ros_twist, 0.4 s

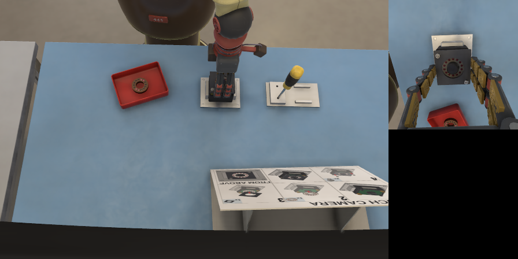R 422 226 85, 0 0 -100, 99 12 0, 67. Base. Camera 934 202 1029, -35 -3 -94, -13 99 1

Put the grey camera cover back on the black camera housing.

twist: {linear: {x: -0.001, y: 0.001, z: -0.005}, angular: {x: 0.00, y: 0.00, z: 0.00}}
gripper: {position: 0.057}
cmd_vel: {linear: {x: 0.000, y: 0.000}, angular: {z: 0.000}}
